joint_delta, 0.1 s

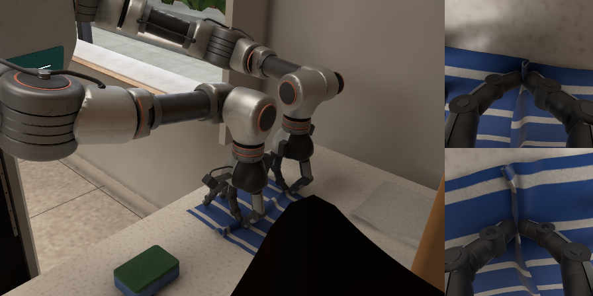R joints 80 -8 -97 67 83 -81 -82, 602 110 18, 1 0 -100, -93 37 -1, 0, tips 0 -11 145, 23 89 140, 0 5 146, -23 89 140. L joints 65 37 -65 69 -112 91 17, 637 274 17, 1 0 -100, 98 -18 1, 0, tips 0 13 144, 23 -78 145, 0 -3 146, -23 -77 145. Torso joints 757. Base. Camera 866 -517 535, -40 79 -47, 88 48 5

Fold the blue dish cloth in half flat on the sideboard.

R499497501492504498489500t500518491i500496502m500476486r500496502 L502498499495501503497500t500485494i500499500m500524486r500499500 B500500500
